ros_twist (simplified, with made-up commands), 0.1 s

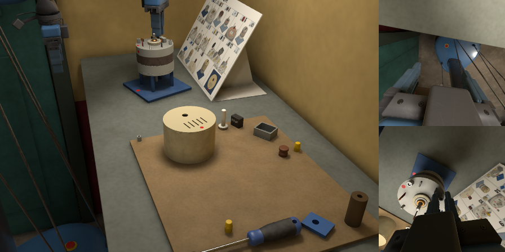R 486 261 1029, -1 0 -100, 53 85 0, 16. L 161 211 977, 0 0 -100, 0 -100 0, 94. Base. Camera 246 -959 1406, 23 83 -51, 96 -28 -1

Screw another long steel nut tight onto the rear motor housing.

right_twist: {linear: {x: 0.000, y: -0.006, z: 0.000}, angular: {x: -0.01, y: -0.03, z: 1.95}}
right_gripper: {position: 0.016}
left_twist: {linear: {x: 0.000, y: 0.000, z: 0.000}, angular: {x: 0.00, y: 0.00, z: 0.00}}
left_gripper: {position: 0.094}
cmd_vel: {linear: {x: 0.000, y: 0.000}, angular: {z: 0.00}}
